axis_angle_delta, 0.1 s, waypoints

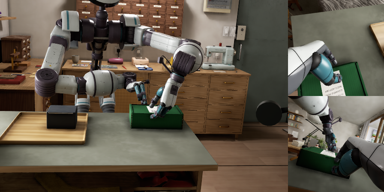R 675 139 924, 71 15 -69, 70 -24 67, 6, tips 21 41 153, 23 80 156, 9 54 93. L 861 124 947, -58 -36 -73, -81 13 58, 24, tips 21 -26 153, 22 -86 154, 9 -54 93. Base. Camera 2190 -320 1361, -93 28 -24, 27 96 6

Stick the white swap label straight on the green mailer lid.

right position: -1.4 -0.5 2.7; rotation: -0.15 0.98 -0.14 0.2; gripper: 0.5; thumb: -0.1 -0.1 0.0; index: 0.0 -0.4 -0.1; middle: 0.0 0.0 0.0
left position: 0.4 0.6 3.0; rotation: -0.13 -0.97 0.18 0.8; gripper: 3.1; thumb: 0.0 0.4 0.0; index: -0.1 -0.7 0.1; middle: 0.0 0.1 0.0
base: 0.0 0.0 0.0
